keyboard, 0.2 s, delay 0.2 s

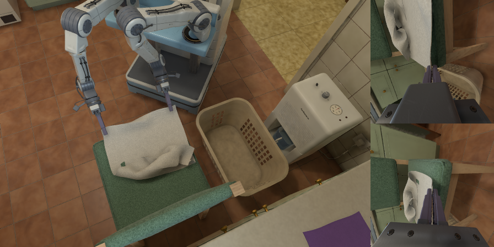R -340 1091 476, 35 52 -78, -21 85 48, 3. L -29 1094 615, 29 60 -75, -22 80 56, 2. Camera 1606, 4 90 44, 100 -4 0

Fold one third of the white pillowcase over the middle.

R> d7 r21 s18 k3 l1 x2 L> d10 r23 s21 i8 q1 j3 x2
